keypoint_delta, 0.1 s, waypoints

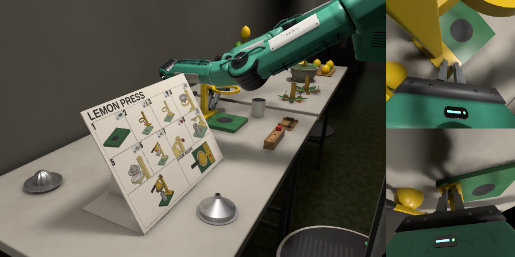R 78 457 1342, -29 86 -42, 83 0 -56, 16. L 22 456 1247, 51 86 8, 16 0 -99, 16. Base. Camera 500, 0 39 92, 100 0 0

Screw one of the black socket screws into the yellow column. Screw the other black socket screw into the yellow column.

R478501507537500470547500494 L509502473496499556467499544 B500500500
